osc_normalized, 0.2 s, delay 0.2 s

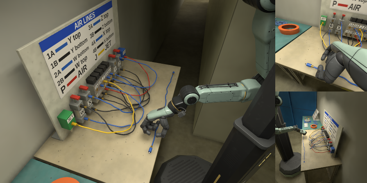R 155 303 47, -31 31 -90, 76 65 -3, 10, tips 22 35 128, 24 77 130, 8 53 90, -13 48 80. Base. Camera -246 604 762, 66 -36 -66, -48 -88 0

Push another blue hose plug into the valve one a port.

[-0.100, 0.102, -0.107, 0.007, 0.013, -0.001, 0.82, 0.000, 0.000, 0.000, 0.000, 0.000, 0.000, 0.000, 0.000, 0.000, 0.000, 0.000, 0.000, 0.000, 0.000, 0.000]
